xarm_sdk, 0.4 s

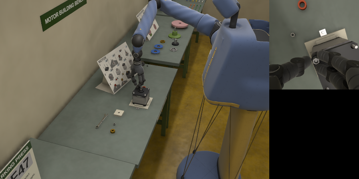R 648 -130 132, 0 0 -100, -83 56 0, 9, tips 0 -17 177, 15 15 178, -15 15 178. Base. Camera 417 1676 1319, 11 -82 -56, -99 -14 0
arm.set_servo_cartesian([648.3, -129.8, 131.8, 179.8, 0.1, -124.3])
arm.set_gripper_position(51)
arm.move_thumb(0.0, -16.8, 176.6)
arm.move_index(15.2, 14.9, 177.9)
arm.move_middle(-15.2, 14.7, 178.3)
base.move(0.0, 0.0, 0.0)

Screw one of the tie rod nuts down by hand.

arm.set_servo_cartesian([648.2, -126.1, 132.1, 179.9, -0.2, -79.9])
arm.move_thumb(0.0, -16.3, 176.7)
arm.move_index(15.2, 15.5, 178.6)
arm.move_middle(-15.2, 15.0, 178.5)
base.move(-0.1, -0.2, 0.0)
